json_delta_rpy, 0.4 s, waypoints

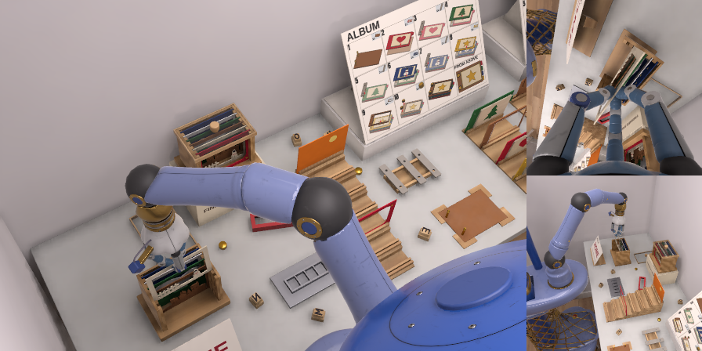R 496 178 220, -10 -4 -99, 99 -14 -10, 0, tips 0 -7 147, 7 6 144, -5 6 146. Base. Camera -142 461 1424, 47 -37 -80, -63 -78 0

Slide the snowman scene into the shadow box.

{"arm": {"position": {"x": -0.8, "y": -3.4, "z": -8.9}, "rotation": {"roll": 1.6, "pitch": -0.1, "yaw": 0.0}, "thumb": {"thumb_x": 0.0, "thumb_y": 14.4, "thumb_z": -8.7}, "index": {"index_x": -11.5, "index_y": -9.3, "index_z": -7.9}, "middle": {"middle_x": 13.7, "middle_y": -11.1, "middle_z": -9.9}}}
